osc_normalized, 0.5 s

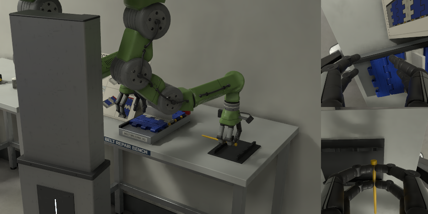R 397 -413 55, 0 0 -100, -98 20 0, 1, tips 18 -9 130, 18 8 130, -18 8 130, -18 -9 131. L 473 52 91, 1 0 -100, 88 -47 0, 60, tips 18 38 146, 18 -38 147, -18 -44 147, -18 60 147. Base. Camera -1158 -752 795, 87 35 -35, 38 -92 1

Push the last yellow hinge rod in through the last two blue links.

[0.180, 0.703, -0.029, 0.000, 0.000, 0.000, 0.99, 0.000, 0.000, 0.000, 0.000, 0.000, 0.000, 0.000, 0.000, 0.000, 0.000, 0.000, 0.000, 0.001, 0.002, -0.001, 0.000, 0.000, 0.000, 0.06, 0.000, 0.000, 0.000, 0.000, 0.000, 0.000, 0.000, 0.000, 0.000, 0.000, 0.000, 0.000, 0.000, 0.000, 0.000]
